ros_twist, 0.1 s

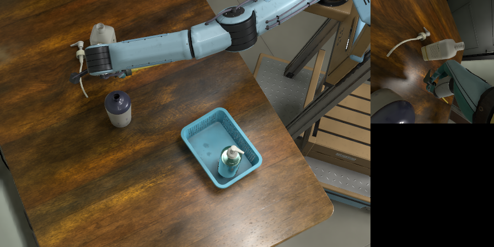R 766 387 108, -41 -7 -91, 60 -77 -22, 0, tips 15 37 124, 16 57 125, 7 45 64, -10 42 57, -22 42 52. Camera 350 1121 1591, 10 -39 -91, -95 -32 3

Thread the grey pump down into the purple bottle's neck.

twist: {linear: {x: 0.069, y: 0.035, z: 0.159}, angular: {x: 0.59, y: -0.10, z: 0.08}}
gripper: {position: 0.000}
thumb: {thumb_x: 0.000, thumb_y: 0.000, thumb_z: 0.000}
index: {index_x: 0.000, index_y: 0.000, index_z: 0.000}
middle: {middle_x: 0.000, middle_y: 0.000, middle_z: 0.000}
ring: {ring_x: 0.000, ring_y: 0.000, ring_z: 0.000}
little: {little_x: 0.000, little_y: 0.000, little_z: 0.000}
